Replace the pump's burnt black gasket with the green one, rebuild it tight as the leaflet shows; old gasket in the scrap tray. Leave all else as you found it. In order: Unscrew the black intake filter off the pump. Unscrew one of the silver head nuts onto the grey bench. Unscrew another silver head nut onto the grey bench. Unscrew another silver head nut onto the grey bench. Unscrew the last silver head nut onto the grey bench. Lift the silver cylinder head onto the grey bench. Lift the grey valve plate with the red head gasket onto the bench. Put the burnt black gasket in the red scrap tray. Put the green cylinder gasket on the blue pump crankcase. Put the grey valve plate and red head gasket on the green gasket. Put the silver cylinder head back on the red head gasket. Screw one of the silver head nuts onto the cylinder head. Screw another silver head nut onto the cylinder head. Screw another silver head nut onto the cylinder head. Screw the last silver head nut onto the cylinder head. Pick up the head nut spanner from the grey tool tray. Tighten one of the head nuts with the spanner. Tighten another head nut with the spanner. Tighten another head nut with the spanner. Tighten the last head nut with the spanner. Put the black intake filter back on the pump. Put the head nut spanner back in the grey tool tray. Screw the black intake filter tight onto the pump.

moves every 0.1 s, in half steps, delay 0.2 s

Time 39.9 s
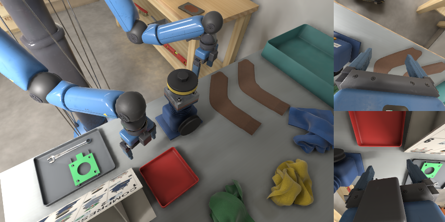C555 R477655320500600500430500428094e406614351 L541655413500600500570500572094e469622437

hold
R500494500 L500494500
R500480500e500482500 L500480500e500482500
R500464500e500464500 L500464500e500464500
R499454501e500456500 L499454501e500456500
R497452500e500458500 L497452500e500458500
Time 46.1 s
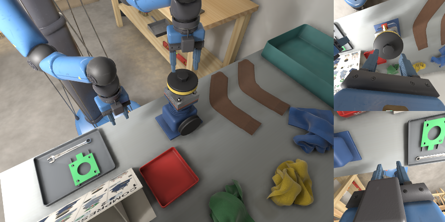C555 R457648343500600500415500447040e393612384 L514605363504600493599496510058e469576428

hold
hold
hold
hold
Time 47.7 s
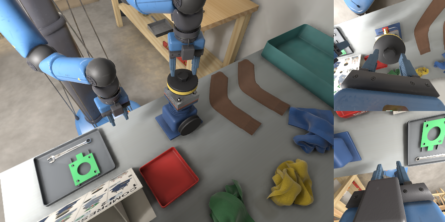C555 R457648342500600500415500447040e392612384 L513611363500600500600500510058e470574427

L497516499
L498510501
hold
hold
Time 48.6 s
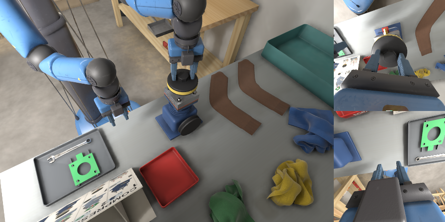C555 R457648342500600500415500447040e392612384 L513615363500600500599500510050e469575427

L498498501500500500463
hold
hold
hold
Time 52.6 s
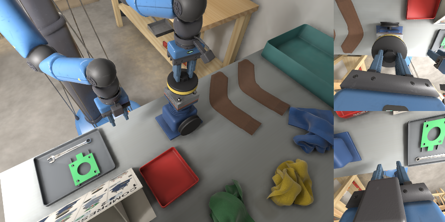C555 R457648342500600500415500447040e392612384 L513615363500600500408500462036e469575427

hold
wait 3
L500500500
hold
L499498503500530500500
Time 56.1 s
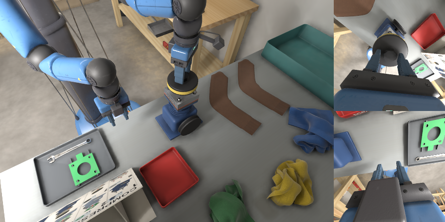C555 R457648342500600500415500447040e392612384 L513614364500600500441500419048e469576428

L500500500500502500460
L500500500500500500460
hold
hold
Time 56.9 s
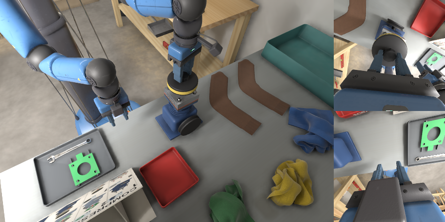C555 R457648342500600500415500447040e392612384 L513614363500600500431500428036e469575427

L501500502500430500500
L501500502500400500500
L502500503500392500500
L501500504500392500500
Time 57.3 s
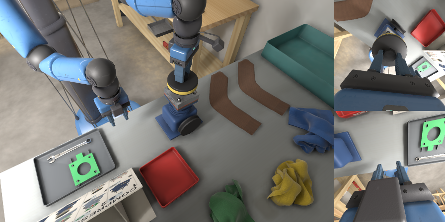C555 R457648342500600500415500447040e392612384 L513614363500600500470500405036e469575427

L501500504500390500500
L501500504500390500500
L502500506500390500500
L502500506500390500500
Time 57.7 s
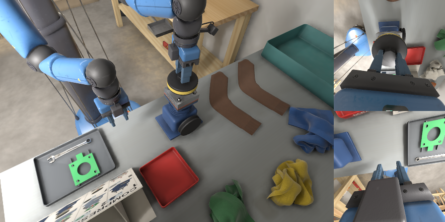C555 R457648342500600500415500447040e392612384 L513614363500600500550500413036e469575427

L500500507500390500500
L500500507500390500500
L500500507503390501500
L498500508503390501500
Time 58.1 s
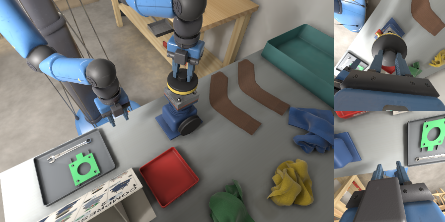C555 R457648342500600500415500447040e392612384 L513614363500600499598500480036e469576428

L498500508501392502500
L498500508501392502500
L497500509501390502500
L496500508501390502500
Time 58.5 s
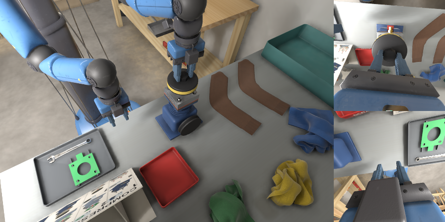C555 R457648342500600500415500447040e392612384 L514614363501600499581500559036e469575427

L496500508501390502500
L496500508499390503500
L494500506499392503500
L494500506499392503500
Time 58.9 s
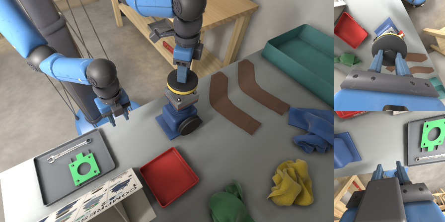C555 R457648342500600500415500447040e393612384 L514614363501600500510500599036e469575427

L494500506499390503500
L496500505501390502500
L495500503500390500500
L495500503500390500500
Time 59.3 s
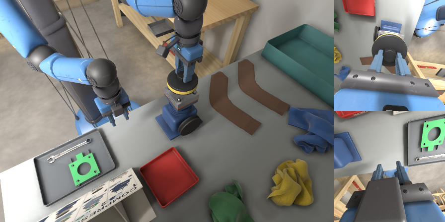C555 R457648342500600500415500447040e392612384 L514614363500600500433500574036e470575427

L497500502501392502500
L497500502501392502500
L497500502500392500500
L498500501500418500500
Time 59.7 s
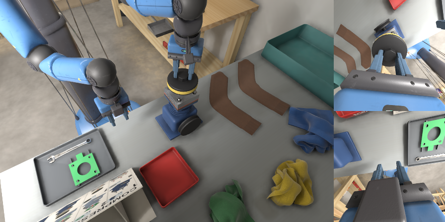C555 R457648342500600500415500447040e392612384 L513614364500600500400500499036e469575427

L498500501501462502500
L499500503501490502500
hold
hold
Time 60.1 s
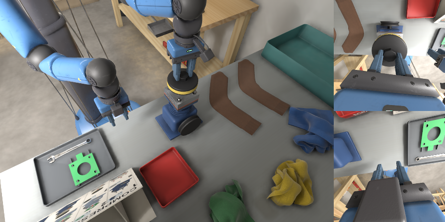C555 R457648342500600500415500447040e392612384 L513614364500600500407500462036e469575427

L499500503500500500512
hold
hold
hold
hold
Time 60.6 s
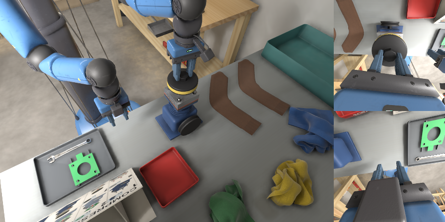C555 R457648342500600500415500447040e392612384 L513614364500600500408500462046e469576428

hold
L499498498500528500500
L499498498500576500500
L500500500500606500500
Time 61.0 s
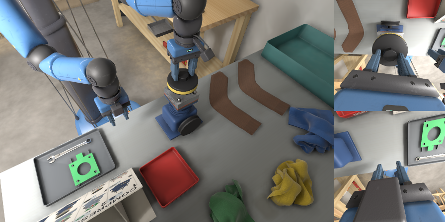C555 R457648342500600500415500447040e392612384 L513614364500600500406500465048e469575427

L500500500500614500500
L500500500500616500500
L500498500500616500500
L498500501500616500500
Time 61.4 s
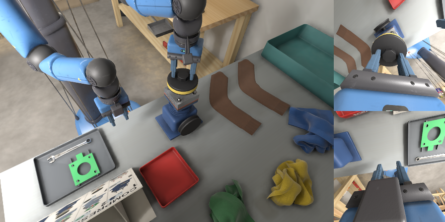C555 R457648342500600500415500447040e392612384 L513614364500600500409500542048e469575427

L498500501500616500500
L500500500501616502500
L500498500501616502500
L500498500500616500500
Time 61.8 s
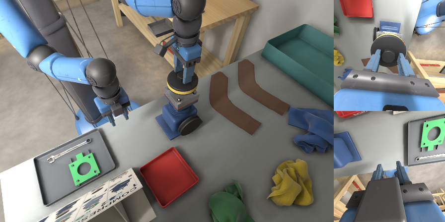C555 R457648342500600500415500447040e392612384 L513614364500600500476500597048e469575427

L498500501500616500500
L498500501500616500500
L500500500500618500500
L500500500500618500500
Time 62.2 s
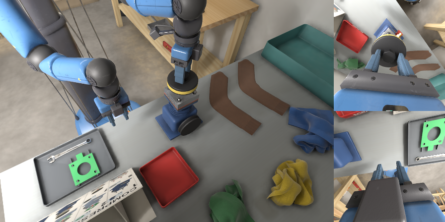C555 R457648342500600500415500447040e392612384 L513614364500600500561500579048e469575427

L501498502500616500500
L501498502500616500500
L500500500500616500500
L498500501500616500500
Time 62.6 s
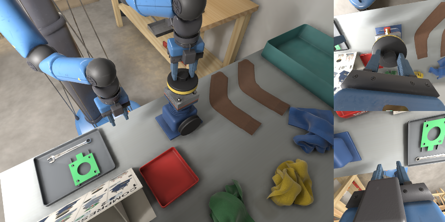C555 R457648342500600500415500447040e392612384 L513614364500600500600500501048e469575427

L498498501500616500500
L500500500500616500500
L500500500500616500500
L500498500500616500500
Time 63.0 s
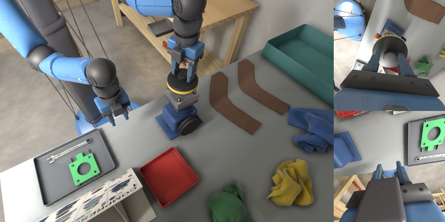C555 R457648342500600500415500447040e392612384 L513614364500600500563500422048e469575427

L500498500500616500500
L498500501500616500500
L498500501500616500500
L500500500500592500500
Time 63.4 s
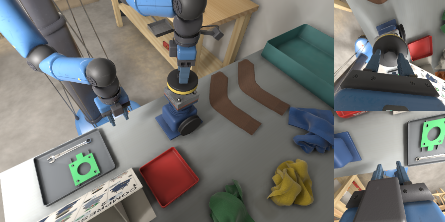C555 R457648342500600500415500447040e392612384 L513614364500600500479500402048e469575427

L500498500498546501500
L500498500498514501460
L500500500500502500460
L500500500500500500460
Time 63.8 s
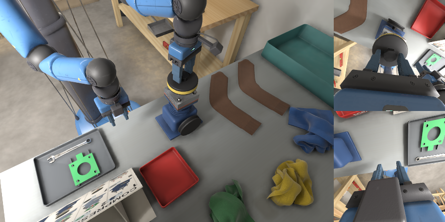C555 R457648342500600500415500447040e392612384 L513614364500600500431500427048e470575427

hold
hold
L498500501500500500461
hold
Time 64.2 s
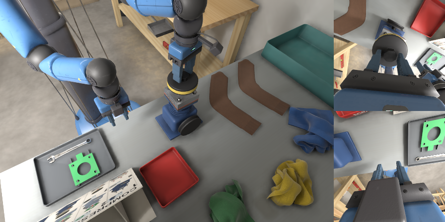C555 R457648342500600500415500447040e392612384 L513614363500600500431499428037e470575427

hold
L499500503502474499500
L499500503502430499500
L499500503502400499500
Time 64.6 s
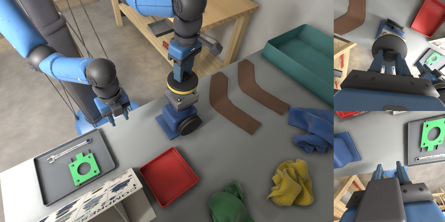C555 R457648342500600500415500447040e392612384 L513614363500600500437499423036e469575427

L501500504502392499500
L501500504502392499500
L501500504503390501500
L501500504501390502500
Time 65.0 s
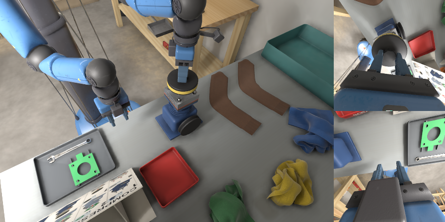C555 R457648342500600500415500447040e392612384 L513614363500600499511499401036e469576427

L502500506501390502500
L502500506503390501500
L500500507503392501500
L500500507503392501500
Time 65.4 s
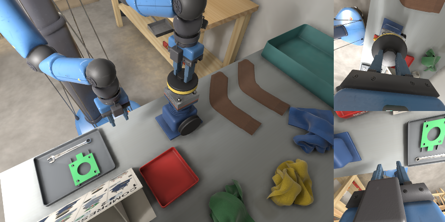C555 R457648342500600500415500447040e392612384 L513614363500600499581499442036e469575427

L500500507503390501500
L498500508501390502500
L498500508501390502500
L498500508502390503500
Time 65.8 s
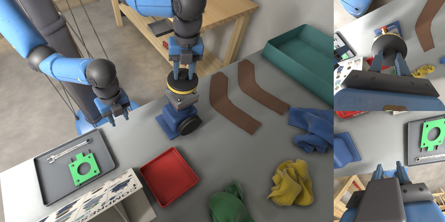C555 R457648342500600500415500447040e392612384 L513614363501600499598500521036e469576427

L498500508502392503500
L496500508501392502500
L496500508499390503500
L496500508499390503500
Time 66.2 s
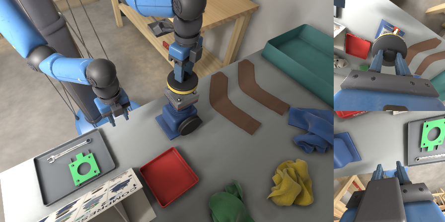C555 R457648342500600500415500447040e392612384 L514614363501600500550500587036e469575427

L494500506499392503500
L496500505499392503500
L496500505499390503500
L496500505500392500500
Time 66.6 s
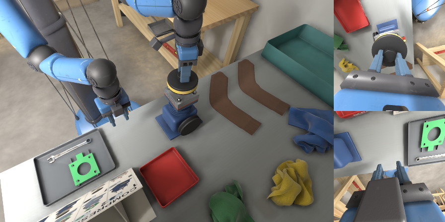C555 R457648342500600500415500447040e393612384 L514614363500600500469500595036e470575427

L496500505500392500500
L495500503500390500500
L497500502500390500500
L497500502500392500500
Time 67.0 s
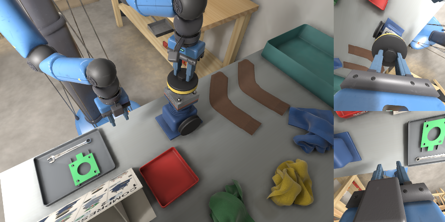C555 R457648342500600500415500447040e392612384 L514614363500600500408500540036e469575427

L497500502500392500500
L499500503500416500500
L499500503500460500500
hold
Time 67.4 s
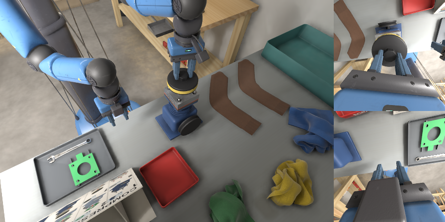C555 R457648342500600500415500447040e392612384 L513613363500600500406500466036e469575427

hold
L499500503500500500512
hold
hold
hold
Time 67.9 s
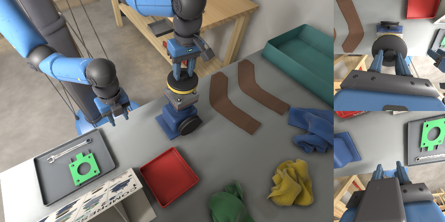C555 R457648342500600500415500447040e392612384 L513614363500600500408500462036e469576428

L500498500500510500500
L499498498500550500500
L499498498500594500500
L500500500500614500500
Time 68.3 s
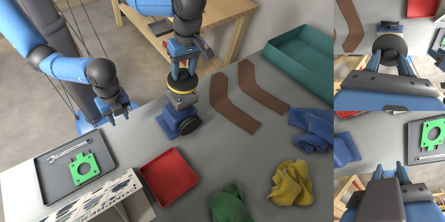C555 R457648342500600500415500447040e392612384 L513614364500600500405500470048e469575428

L500500500500616500500
L498500501500616500500
L498498501500616500500
L500500500500616500500
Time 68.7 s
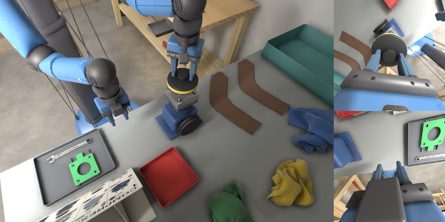C555 R457648342500600500415500447040e392612384 L513614364500600500415500553048e469575427

L500500500500616500500
L500500500500616500500
L500498500500616500500
L500498500500616500500
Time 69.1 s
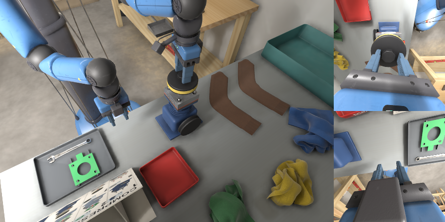C555 R457648342500600500415500447040e392612384 L513614364500600500488500599048e469575427

L498500501500616500500
L498500501500616500500
L500500500500616500500
L500498500500616500500
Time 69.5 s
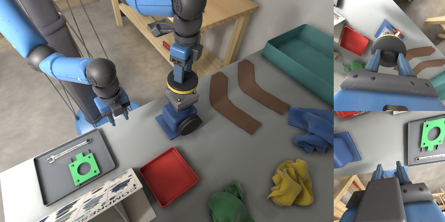C555 R457648342500600500415500447040e392612384 L513614364500600500570500571048e469575428

L501498502500616500500
L500500500500616500500
L498500501500610500500
L498500501500580500500
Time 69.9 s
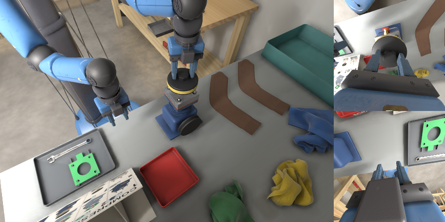C555 R457648342500600500415500447040e392612384 L513614364500600500599500490048e470575427

L500500500500546500460
L500498500500520500460
L500498500499504498460
L500500500499500498500
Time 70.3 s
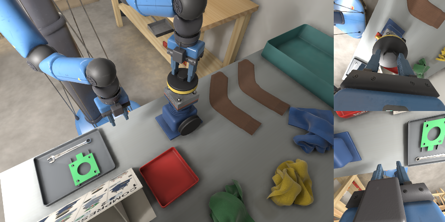C555 R457648342500600500415500447040e392612384 L513614364499600500581501441048e470575427

hold
hold
hold
L497498502501500502462
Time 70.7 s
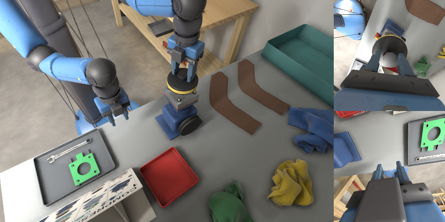C555 R457648342500600500415500447040e392612384 L513614364500600500581500441044e469575427

L497498502501492502500
L497498502501454502500
L497498502501414502500
L497498502501396502500
